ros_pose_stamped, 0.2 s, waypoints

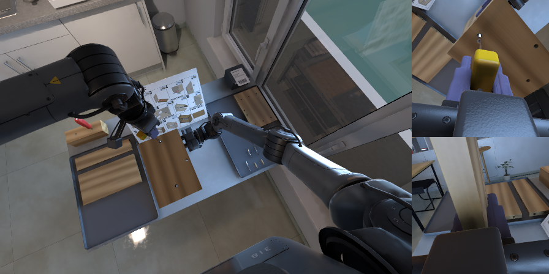R 466 39 207, 0 100 2, 100 0 0, 20. L 462 59 437, -2 0 -100, -84 -54 2, 26. Base. Camera 208 -21 960, 30 -13 -94, -40 -92 0
right_pose: {position: {x: 0.4657, y: 0.0388, z: 0.2070}, orientation: {x: -0.495, y: -0.496, z: -0.504, w: 0.505}}
right_gripper: {position: 0.0202}
left_pose: {position: {x: 0.4621, y: 0.0595, z: 0.4373}, orientation: {x: 0.878, y: -0.478, z: -0.007, w: 0.005}}
left_gripper: {position: 0.0255}
base: {forward: 0.0000, left: 0.0000, turn_left: 0.000}

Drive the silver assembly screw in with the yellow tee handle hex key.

right_pose: {position: {x: 0.4668, y: 0.0390, z: 0.2069}, orientation: {x: -0.499, y: -0.496, z: -0.501, w: 0.504}}
right_gripper: {position: 0.0003}
left_pose: {position: {x: 0.4627, y: 0.0593, z: 0.4379}, orientation: {x: 0.878, y: -0.478, z: -0.007, w: 0.005}}
left_gripper: {position: 0.0000}
base: {forward: -0.0001, left: -0.0001, turn_left: 0.000}
